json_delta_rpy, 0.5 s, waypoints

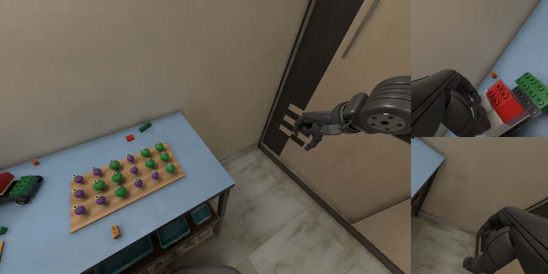R 431 -272 205, 0 0 -100, 99 17 0, 26, tips 13 13 105, 13 66 105, 5 37 62, -8 33 56, -18 33 50. L 364 680 98, 1 0 -100, -98 -20 -1, 2, tips 14 -29 89, 15 -50 90, 6 -36 62, -9 -34 56, -18 -33 50. Base. Head 0 46. Camera 130 -3 525, 70 0 -72, 0 -100 0

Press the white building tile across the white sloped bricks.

{"right": {"position": {"x": 1.2, "y": 1.9, "z": 0.1}, "rotation": {"roll": -0.1, "pitch": 0.1, "yaw": 0.0}, "thumb": {"thumb_x": 0.0, "thumb_y": 0.1, "thumb_z": 0.0}, "index": {"index_x": 0.3, "index_y": -0.8, "index_z": 0.2}, "middle": {"middle_x": -0.5, "middle_y": 0.0, "middle_z": -0.2}, "ring": {"ring_x": -0.1, "ring_y": -0.1, "ring_z": -0.6}, "little": {"little_x": 0.2, "little_y": 0.1, "little_z": -0.5}}, "left": {"position": {"x": 0.3, "y": 1.5, "z": 1.0}, "rotation": {"roll": -0.1, "pitch": 0.5, "yaw": -0.1}, "grip": 0.09, "thumb": {"thumb_x": 0.0, "thumb_y": 2.0, "thumb_z": 3.0}, "index": {"index_x": -2.0, "index_y": -6.1, "index_z": 4.2}, "middle": {"middle_x": 0.0, "middle_y": 0.0, "middle_z": 0.1}, "ring": {"ring_x": 0.0, "ring_y": 0.0, "ring_z": 0.1}, "little": {"little_x": 0.7, "little_y": 0.0, "little_z": -0.4}}}
